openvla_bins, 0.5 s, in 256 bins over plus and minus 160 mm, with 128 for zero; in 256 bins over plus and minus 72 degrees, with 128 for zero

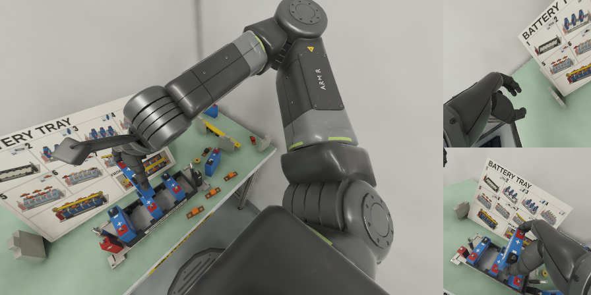R -218 63 367, -20 78 59, -75 -51 41, 90, tips 15 -4 124, 24 101 125, 6 101 125, -10 43 56, -22 42 51. L -554 185 224, -4 67 74, 66 57 -48, 36, tips 15 -21 124, 24 -72 125, 6 -72 126, -10 -40 66, -21 -39 59. Base. Head -42 45. Camera 531, 4 -67 -74

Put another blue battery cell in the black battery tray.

128 128 128 128 128 128 201 128 128 128 128 128 128 128 128 128 128 128 128 128 128 128 128 129 128 128 128 128 95 128 128 128 128 128 128 128 128 128 128 128 128 128 128 128 122 123 120 128 128
